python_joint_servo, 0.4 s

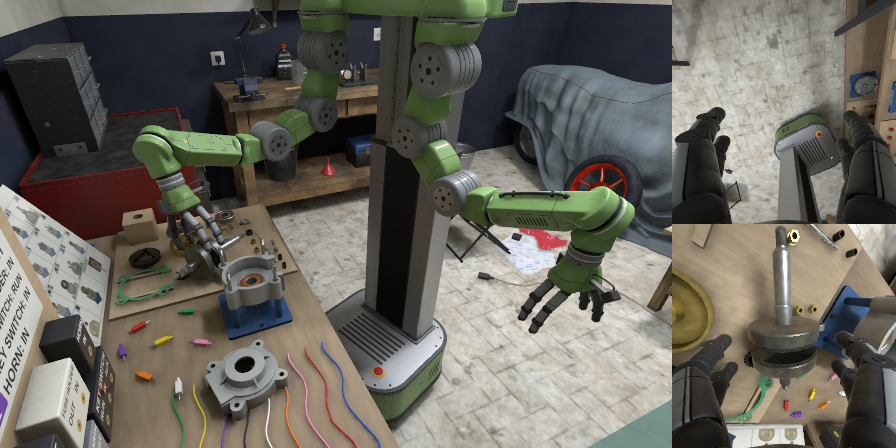R joints 4 12 48 47 144 145 24, 566 -143 100, -7 34 -94, -19 92 35, 116, tips 18 -66 147, 18 66 147, -18 66 146, -18 -66 146. L joints 85 -18 55 74 57 -144 120, 114 573 48, 0 0 -100, 85 -53 0, 126, tips 18 74 147, 18 -74 147, -18 -74 147, -18 74 147. Torso joints 689. Base. Camera 864 680 645, -58 -62 -52, -73 69 -1
right.servo_j([0.063, 0.217, 0.841, 0.815, 2.505, 2.525, 0.422])
right.gripper.move(0.116)
right.move_thumb(0.018, -0.066, 0.147)
right.move_index(0.018, 0.066, 0.147)
right.move_middle(-0.018, 0.066, 0.146)
right.move_ring(-0.018, -0.066, 0.146)
left.servo_j([1.486, -0.317, 0.962, 1.296, 1.000, -2.515, 2.099])
left.gripper.move(0.126)
left.move_thumb(0.018, 0.074, 0.147)
left.move_index(0.018, -0.074, 0.147)
left.move_middle(-0.018, -0.074, 0.147)
left.move_ring(-0.018, 0.074, 0.147)
torso.move(0.689)
base.move(0.000, 0.000, 0.000)

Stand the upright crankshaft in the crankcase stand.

right.servo_j([0.041, 0.216, 0.739, 0.863, 2.589, 2.404, 0.512])
right.gripper.move(0.117)
right.move_index(0.018, 0.065, 0.147)
